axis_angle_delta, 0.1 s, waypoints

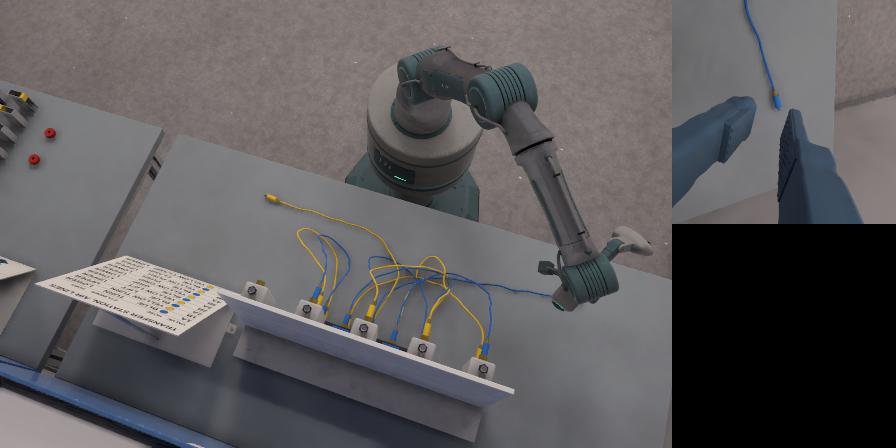R 312 566 178, -30 5 -95, -94 13 30, 26. Base. Camera 866 412 1437, -27 -26 -93, -60 80 -5

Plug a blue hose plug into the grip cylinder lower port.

position: -1.9 1.3 -2.5; rotation: 0.01 0.09 1.00 9.8
base: 0.0 0.0 0.0
